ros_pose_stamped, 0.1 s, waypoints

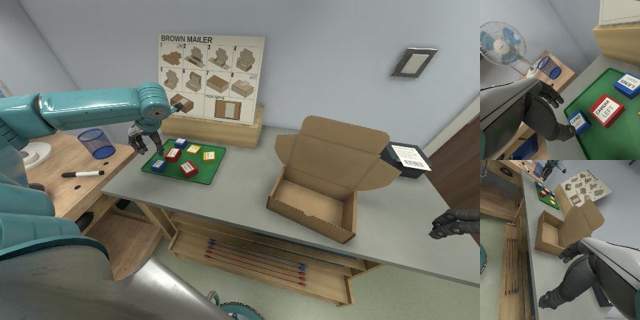R 410 -270 1033, 1 0 -100, 50 86 0, 85, tips 15 -3 124, 21 97 125, 4 97 125. L 372 509 972, -1 0 -100, 22 -98 0, 51, tips 15 -14 124, 21 -80 125, 4 -80 125. Base. Head 29 44. Camera 152 39 1336, 63 35 -70, 48 -88 0
right_pose: {position: {x: 0.4095, y: -0.2700, z: 1.0334}, orientation: {x: 0.261, y: 0.965, z: 0.002, w: 0.004}}
right_gripper: {position: 0.0849}
right_thumb: {thumb_x: 0.0152, thumb_y: -0.0031, thumb_z: 0.1244}
right_index: {index_x: 0.0212, index_y: 0.0966, index_z: 0.1253}
right_middle: {middle_x: 0.0043, middle_y: 0.0969, middle_z: 0.1254}
left_pose: {position: {x: 0.3720, y: 0.5091, z: 0.9715}, orientation: {x: -0.994, y: -0.109, z: 0.003, w: 0.001}}
left_gripper: {position: 0.0513}
left_thumb: {thumb_x: 0.0154, thumb_y: -0.0139, thumb_z: 0.1242}
left_index: {index_x: 0.0212, index_y: -0.0801, index_z: 0.1253}
left_middle: {middle_x: 0.0044, middle_y: -0.0802, middle_z: 0.1253}
base: {forward: 0.0000, left: 0.0000, turn_left: 0.000}
head: {pan: 0.503, tilt: 0.771}

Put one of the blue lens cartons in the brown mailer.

right_pose: {position: {x: 0.4102, y: -0.2696, z: 1.0331}, orientation: {x: 0.261, y: 0.965, z: 0.001, w: 0.004}}
right_gripper: {position: 0.0845}
right_thumb: {thumb_x: 0.0154, thumb_y: -0.0032, thumb_z: 0.1244}
right_middle: {middle_x: 0.0043, middle_y: 0.0970, middle_z: 0.1255}
left_pose: {position: {x: 0.3722, y: 0.5104, z: 0.9175}, orientation: {x: -0.994, y: -0.109, z: 0.002, w: 0.002}}
left_gripper: {position: 0.0536}
left_thumb: {thumb_x: 0.0154, thumb_y: -0.0120, thumb_z: 0.1242}
left_index: {index_x: 0.0212, index_y: -0.0803, index_z: 0.1252}
base: {forward: -0.0004, left: -0.0005, turn_left: 0.000}
head: {pan: 0.491, tilt: 0.767}
